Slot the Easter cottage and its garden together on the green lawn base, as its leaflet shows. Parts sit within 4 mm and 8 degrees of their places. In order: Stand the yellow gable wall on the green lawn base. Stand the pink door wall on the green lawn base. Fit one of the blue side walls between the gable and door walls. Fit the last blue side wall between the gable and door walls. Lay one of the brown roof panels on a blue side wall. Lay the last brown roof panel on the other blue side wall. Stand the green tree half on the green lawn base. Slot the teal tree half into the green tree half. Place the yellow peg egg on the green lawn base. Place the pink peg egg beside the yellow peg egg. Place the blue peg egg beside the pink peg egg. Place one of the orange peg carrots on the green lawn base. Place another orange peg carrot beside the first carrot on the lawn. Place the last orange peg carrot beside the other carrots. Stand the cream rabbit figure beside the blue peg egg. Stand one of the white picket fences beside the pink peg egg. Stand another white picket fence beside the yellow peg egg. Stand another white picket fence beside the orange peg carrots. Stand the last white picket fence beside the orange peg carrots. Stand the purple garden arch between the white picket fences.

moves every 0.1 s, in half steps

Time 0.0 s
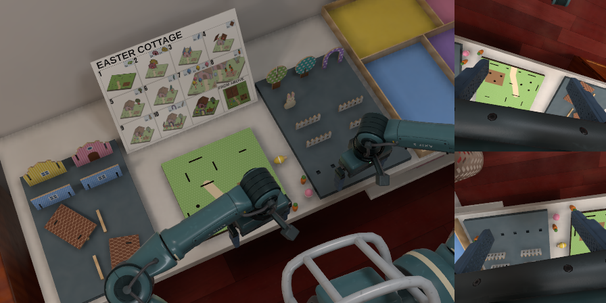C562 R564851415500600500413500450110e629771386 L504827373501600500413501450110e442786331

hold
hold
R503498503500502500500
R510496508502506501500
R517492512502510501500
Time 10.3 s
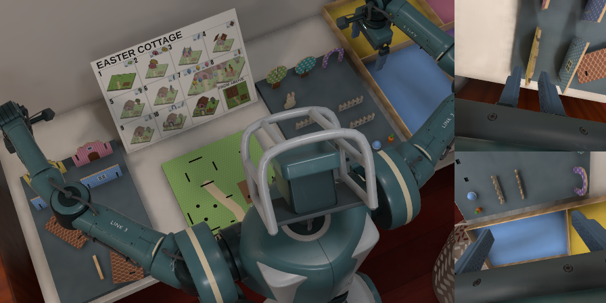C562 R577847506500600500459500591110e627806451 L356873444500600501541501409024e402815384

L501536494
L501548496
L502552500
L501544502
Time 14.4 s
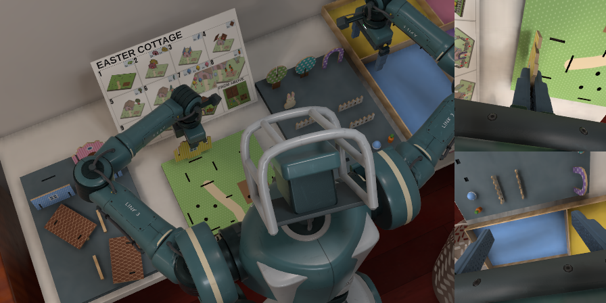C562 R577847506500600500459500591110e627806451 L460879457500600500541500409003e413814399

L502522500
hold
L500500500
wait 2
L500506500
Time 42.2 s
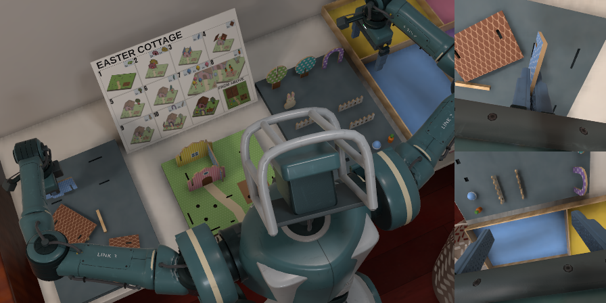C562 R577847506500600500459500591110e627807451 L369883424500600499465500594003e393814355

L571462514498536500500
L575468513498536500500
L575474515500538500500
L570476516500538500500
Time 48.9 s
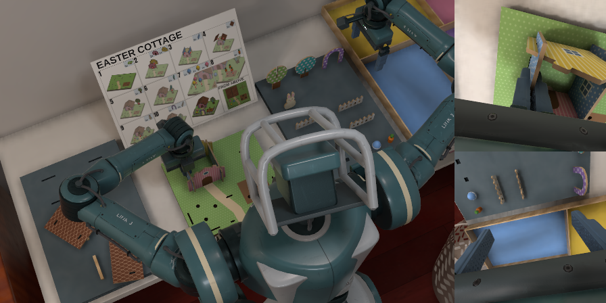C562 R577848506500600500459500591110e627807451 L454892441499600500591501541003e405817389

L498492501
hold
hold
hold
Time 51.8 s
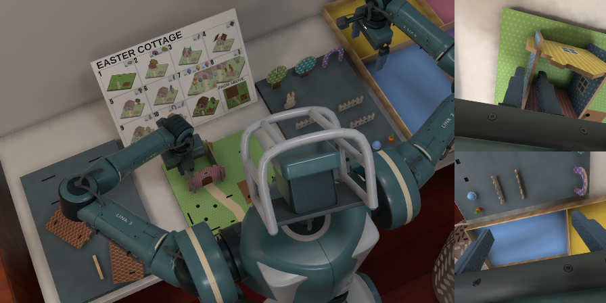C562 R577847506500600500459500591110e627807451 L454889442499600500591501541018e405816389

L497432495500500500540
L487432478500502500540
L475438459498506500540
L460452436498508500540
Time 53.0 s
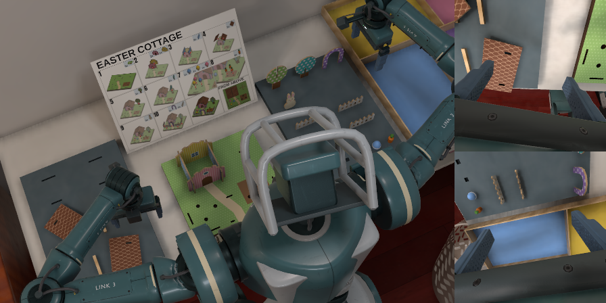C562 R577847506500600499459500591110e627807451 L425874396499600501597500523098e395814331

L451532415498510501500
L458540429498508501500
L466546446500506500500
L479544468500504500500
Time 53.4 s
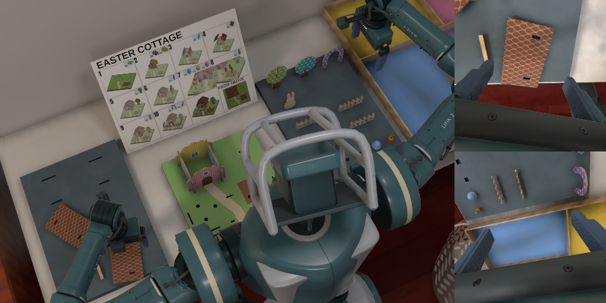C562 R577847506500600500459500591110e627807451 L417883382499600501598501517098e403819310

L491536487
L497522497
hold
hold
hold
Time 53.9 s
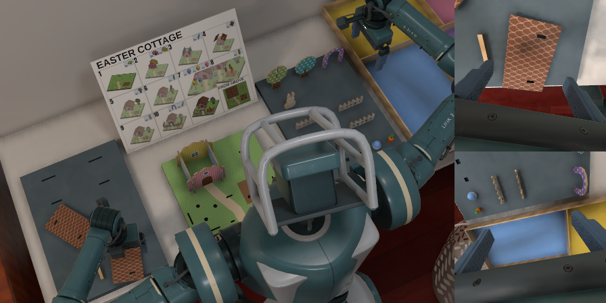C562 R577847506500600500459500591110e627807451 L416887381499600501599501517098e403819309

L501518502497498505500
L499536504496498509500
L497542505495498511500
L495542505495496513500
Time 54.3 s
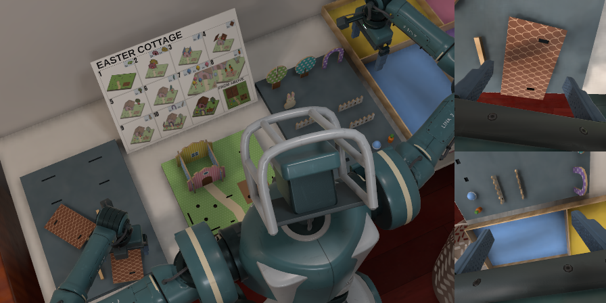C562 R577847506500600500459500591110e627807451 L416893382493600498598507518098e401818314

L493538502
L494528499
L499514498
L500504498500500500460
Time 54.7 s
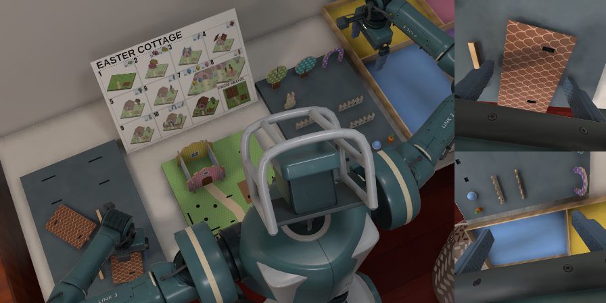C562 R577847506500600500459500591110e627807451 L415899382490599496598511519098e399819317

L500502500500500502460
L498502500498500501460
L498502500498500500460
L498500500500500500460
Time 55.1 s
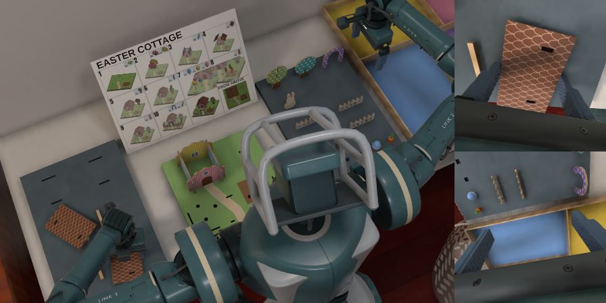C562 R577847506500600500459500591110e627807451 L415899382490599496598511519079e399819318

L498500500500500500490
L500498500500500500490
L500486500500500500490
L502470500
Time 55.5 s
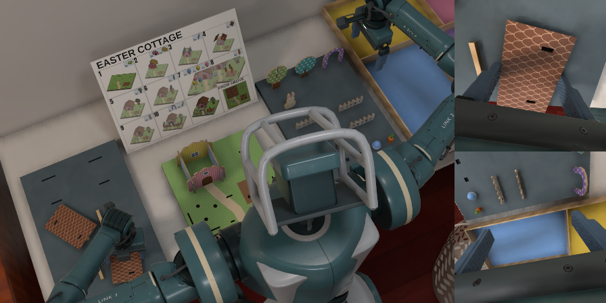C562 R577847506500600500459500591110e627807451 L415898382489599496598511519078e399819317

L505452503500504500500
L510438509500512498500
L519434521500528492500
L529436532501546488500
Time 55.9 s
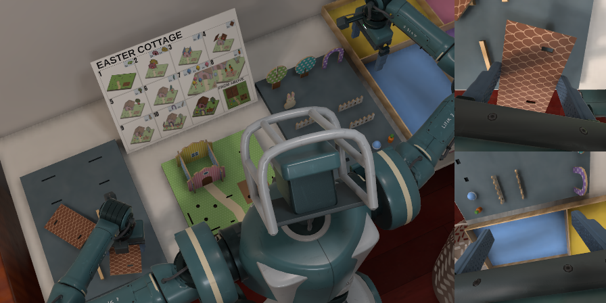C562 R577847505500600500459500591110e627807451 L417885385492600497599508508078e400818316

L539448541499556487500
L546460545497556487500
Re498500500 L548468545498554485500e478478569
L547472543496554484500
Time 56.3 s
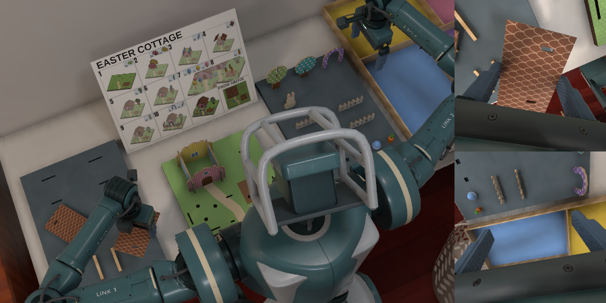C562 R577847506500600500459500591110e627807451 L427876394501600497594498466078e395815328

L545476542495556488500
L547482541493556488500
L545482542493554488500
L541482543490554489500
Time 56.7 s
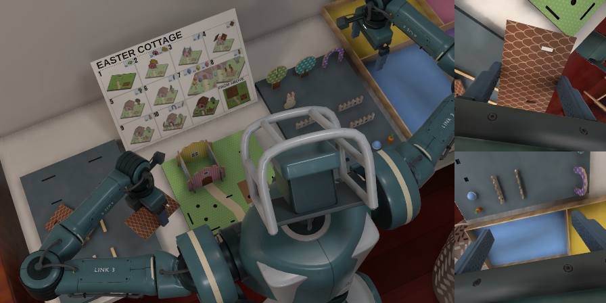C562 R577847506500600500459500591110e627807451 L437871404508599490571487431078e393810346

L541484541490556491500
L542488539490554491500
L543490542489554493500e521480594
L543492542487556495500
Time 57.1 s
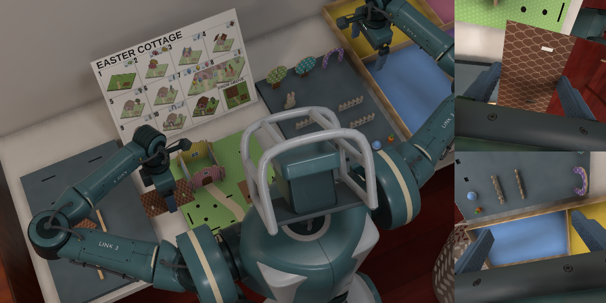C562 R577847505500600500459500591110e627807451 L447868413507597478535477409078e396806367

L541496541486554497500
L539498541488554497500
L537498542488556499500
L537498542487556501500
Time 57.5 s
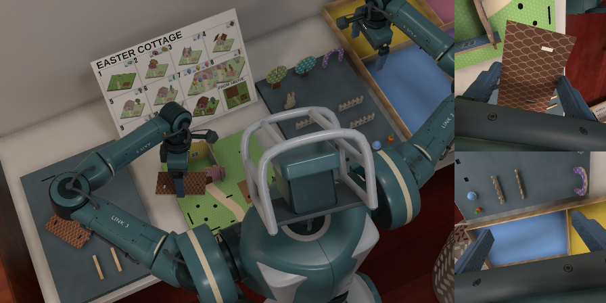C562 R577847506500600500459500591110e627807451 L455867421499595468500468405078e405805388

L536500544487554503500
L536500546487554503500e568482575
L535502548488556505500e577468571
L534502552490556506500e585464565
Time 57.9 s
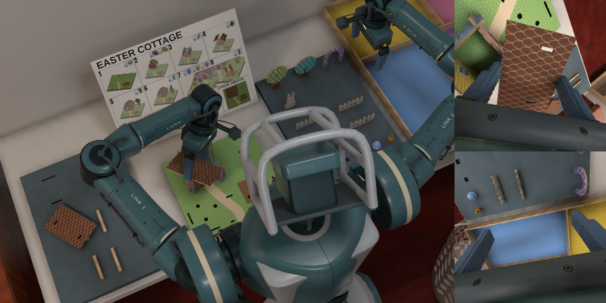C562 R577847506500600500459500591110e627807451 L463867431482591462462458418078e420802405

L538506555490556508500e592466559
L539508557490554508500e598476554
L537512557492552508500e588496545
L532518552494550509500
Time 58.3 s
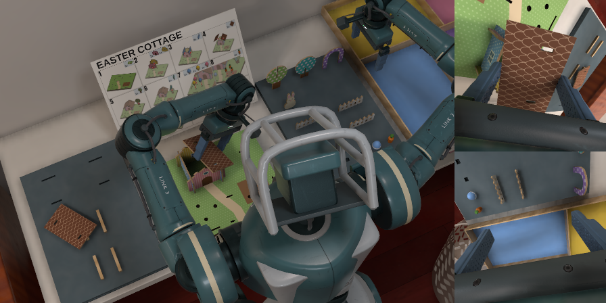C562 R577847506500600500459500591110e627807451 L473869445459585467433448447078e440798417

L520530542496540507500
L509538531497530505500
L497538514499516504500
L492534500
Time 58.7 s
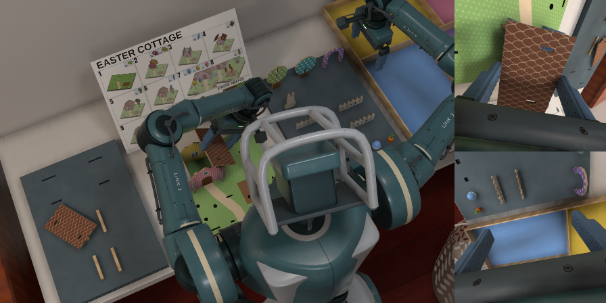C562 R577847506500600500459500591110e627807451 L475877451449582476425443465078e449803421

L493520496
hold
hold
hold
L497504495
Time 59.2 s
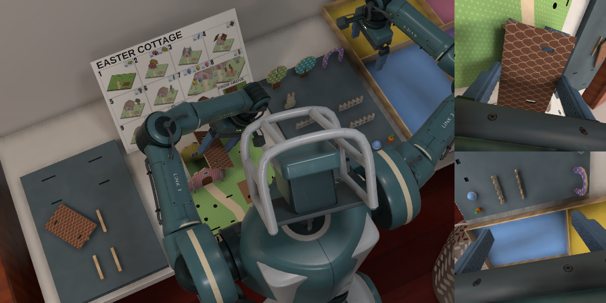C562 R577847506500600500459500591110e627807451 L474879451449582476425443465078e448804421

L494506490500502500500
L494508490
L495506495
L497504497
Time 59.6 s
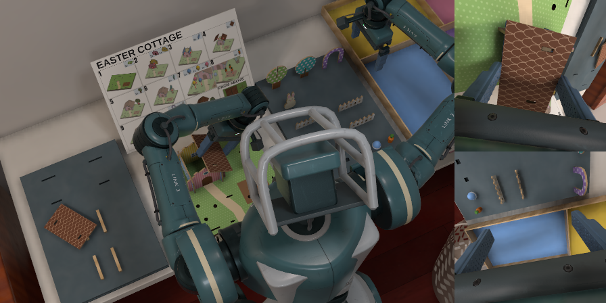C562 R577847506500600500459500591110e627807451 L473881449448582477425443466078e447804420

hold
hold
L497504497
L495508497
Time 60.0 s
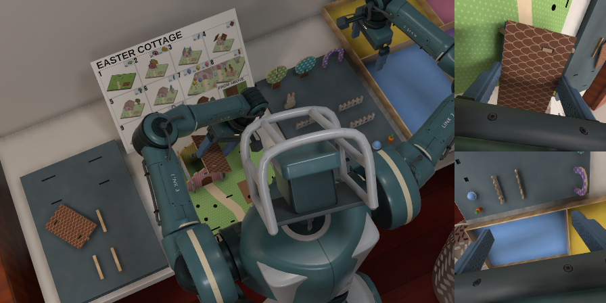C562 R577847506500600500459500591110e627807451 L473881449448582476425443466078e446804420

L496508499
L498502500
hold
hold
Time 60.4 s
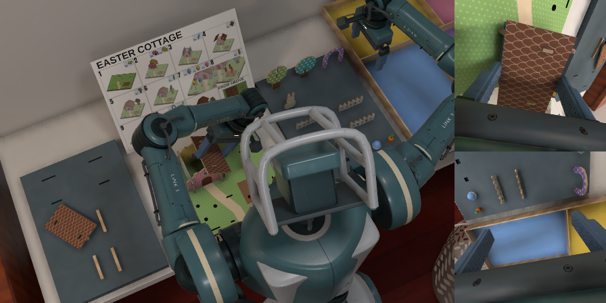C562 R577847506500600500459500591110e627807451 L472882448448582476425443466078e446805420

L498502500500500500514
L498502500500500500512
hold
hold
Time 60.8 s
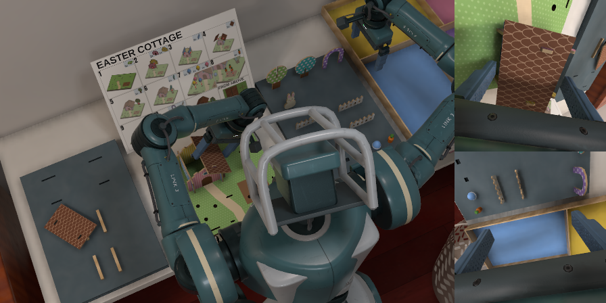C562 R577847506500600500459500591110e627807451 L472882448448582476425443466092e446805420

L504496501
L515480506
L522462510500500500508
L513448505501496496500
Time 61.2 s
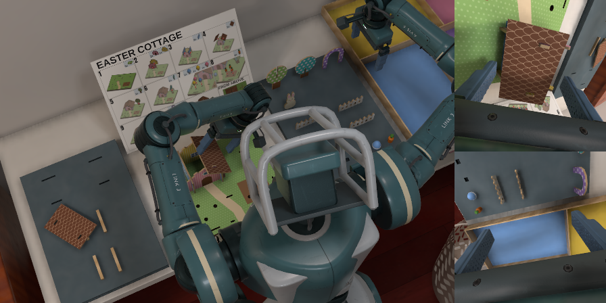C562 R577847506500600500459500591110e627807451 L475876450449583476425444465095e448803421

L495442497503494495500
L461450484504492493500
L433464473504490491500
L415476462505488487500e406470441
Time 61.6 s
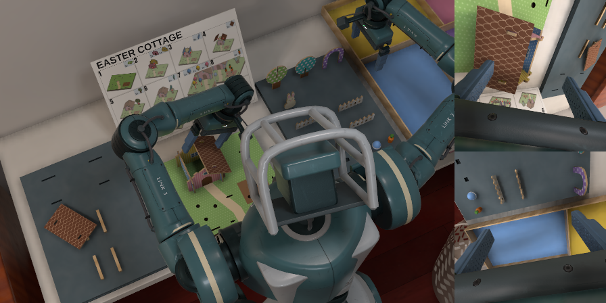C562 R577847506500600500459500591110e627807451 L465866445456587476424450458098e437796414

L408484456507486487500
L409490454507484487500
L410494455508484485500
L408498456508484485500
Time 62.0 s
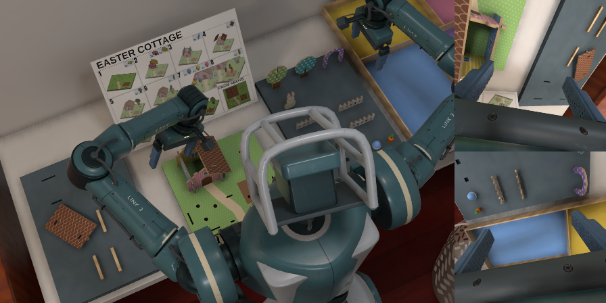C562 R577847506500600500459500591110e627807451 L447865437467592477425460448098e415793397

L404502455509484488500
L404506457509484488500e435512397
L408510458511482488500e448516398
L410512456511482488500e454526396
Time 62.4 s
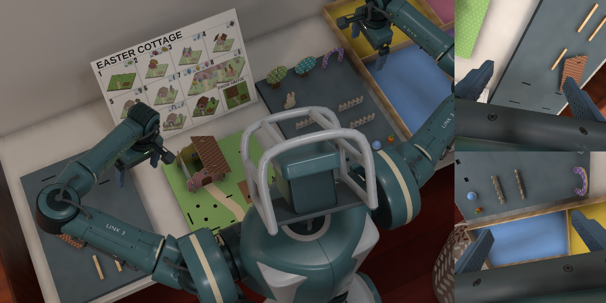C562 R577847506500600500459500591110e627807451 L424866426481596482430474434098e400796374

L408512456512484486500e465530396
L402514456511484488500e474530399
L401514458513484491500e483534405
L403516461513484491500e491532415
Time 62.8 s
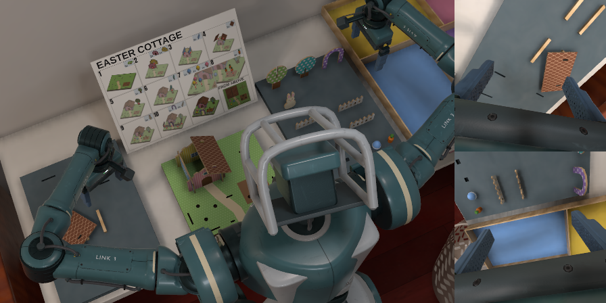C562 R577847506500600500459500591110e627807451 L405869418490599488435485425098e394803351

L407520460511484490500
L411530461511486490500
L419540463512488493500
L428546467510488494500
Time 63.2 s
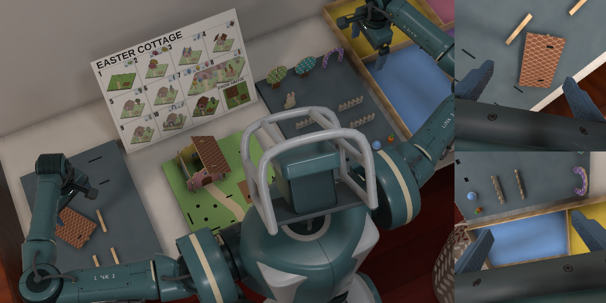C562 R577847506500600500459500591110e627807451 L383876408499600498444498417098e394810336

L444548477507490496500
L466548489
L482544498
L494526500
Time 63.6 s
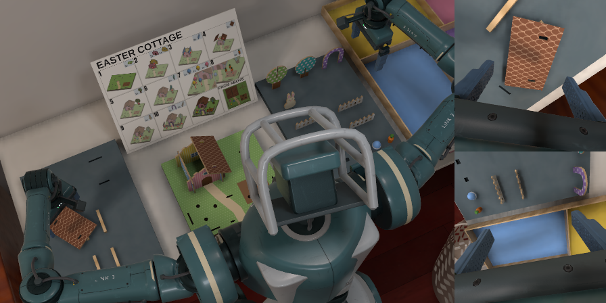C562 R577847506500600500459500591110e627807451 L377885406501600500447501415098e394813335

L498508501
L500500500
hold
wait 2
L500516500503498497500
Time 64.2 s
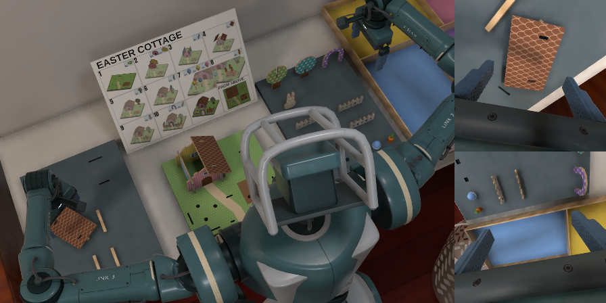C562 R577847506500600500459500591110e627807451 L376887406501600500447501415098e394813335

L500534498504498491500
L503546497505498489500
L504546499504498491500
L502538500501500494500
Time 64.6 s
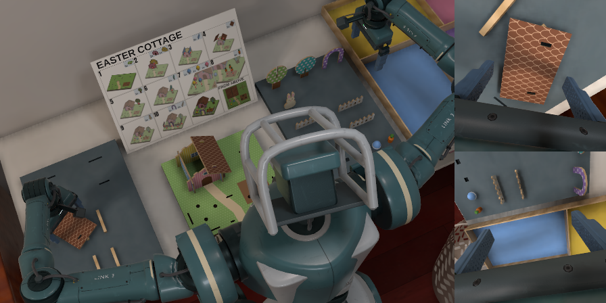C562 R577847506500600500459500591110e627807451 L377894406507600503448506415098e394815336

L500526500
L500514500
L498504500500500500460
L500500500500500500460
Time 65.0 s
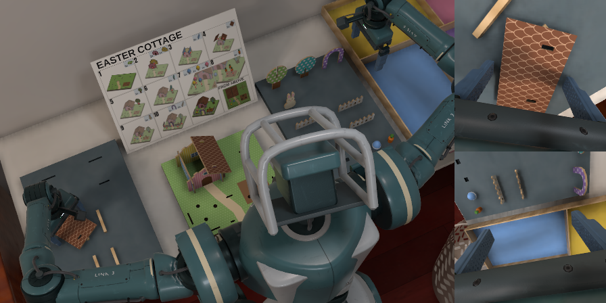C562 R577847506500600500459500591110e627807451 L377899406509600503448507415098e394815337

L500500500500500500460
hold
hold
L500500500500500500460
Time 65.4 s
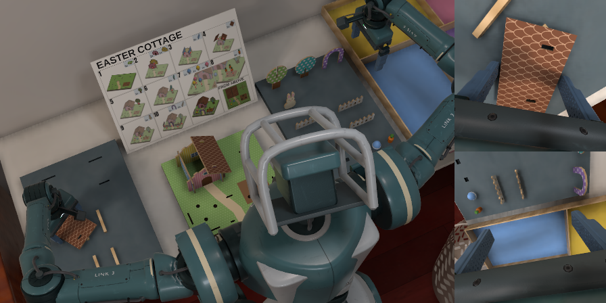C562 R577847506500600500459500591110e627807451 L377899406509600503448508415085e394815337

L500500500500500500460
L500500500500500500490
L500498500500500500490
L500486498500500500490
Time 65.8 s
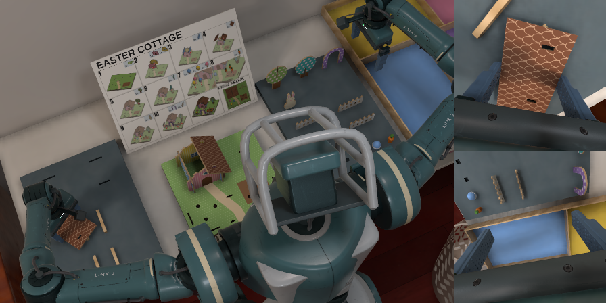C562 R577847506500600500459500591110e627807451 L377899406509600503448507415078e394815337

L502472499
L507456504500496500500
L518448509498490501500
L531450514493474504500
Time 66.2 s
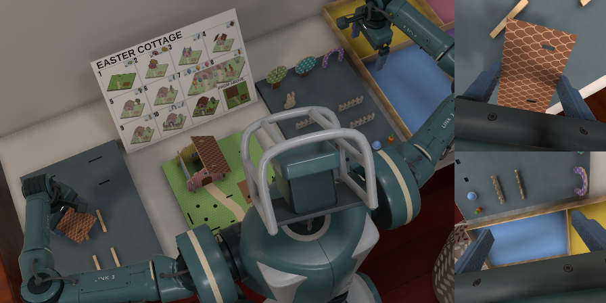C562 R577847506500600500459500591110e627807451 L380889407508600503454506412078e394814335

L543458517490458506500
L552468522488448505500
L558476523487444503500e497482536
L556478523485444502500e497478543
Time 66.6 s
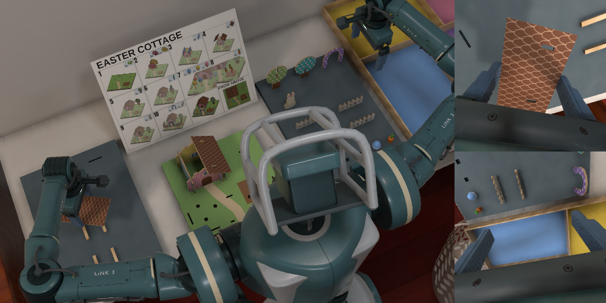C562 R577847506500600500459500591110e627807451 L389883411504600497486497401078e393811339

L554478522484444500500e498482547
L554482522484444498500e499486543
L552486522486444498500e501486544
L551488519486442497500e502488540
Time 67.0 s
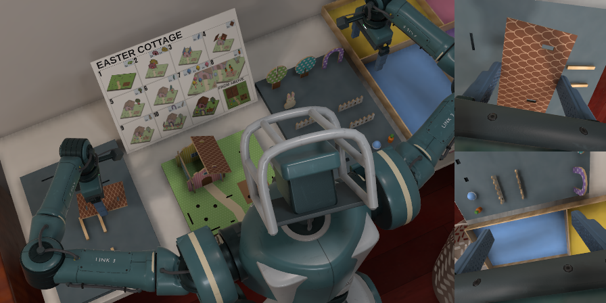C562 R577847506500600500459500591110e627807451 L402878416509599486533484407078e393808349

L551488519485442494500e503490536
L551488519485444492500e504492534
L553486520487444493500e504492526
L556486523490444491500
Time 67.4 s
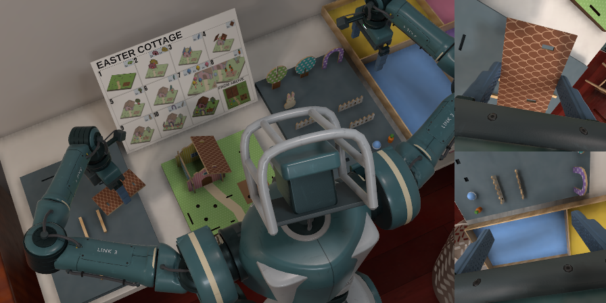C562 R577847506500600500459500591110e627807451 L412876420519597482564474428078e394806357

L557488527490444489500
L555492526491444487500
L555494526493444486500
L557494527493444486500
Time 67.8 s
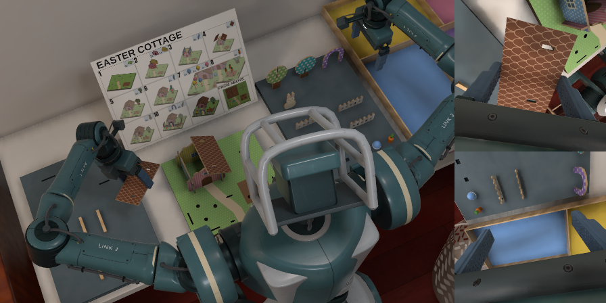C562 R577847506500600500459500591110e627807451 L425874426535593488585463463078e395806360

L557494527493444486500e500498500
L557496529496444484500e499498496
L556498531500444485500e498502491
L560500534500444485500e499504496
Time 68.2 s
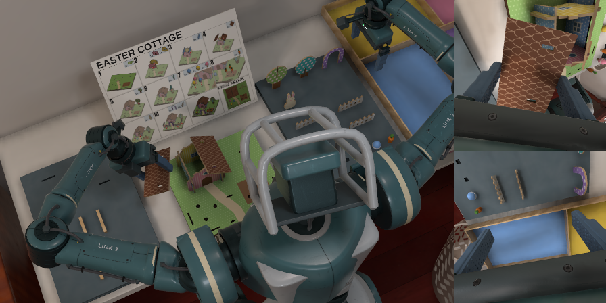C562 R577847506500600500459500591110e627807451 L437873432547588502588453502078e395806360

L563502537502444484500e499502496
L561510534503450486500
L552516530503462488500
L537524524501478494500
